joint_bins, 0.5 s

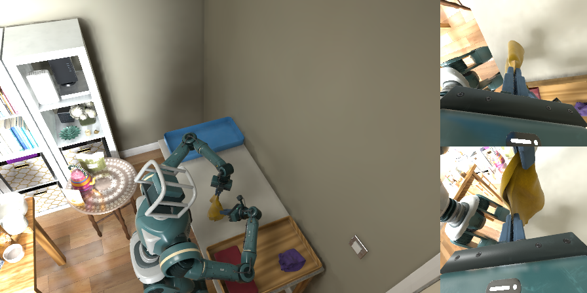R joints 63 20 -66 88 -61 85 -53, 360 50 942, -60 60 -53, 79 54 -28, 3. L joints 101 41 -90 113 -70 98 134, 364 144 993, -19 3 -98, 86 -48 -18, 3. Torso joints 353. Base. Camera -37 -758 2451, 27 62 -73, 93 -36 4

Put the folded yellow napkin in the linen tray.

153 143 119 155 107 125 179 0 124 130 128 121 132 118 152 0 128 128 128 128
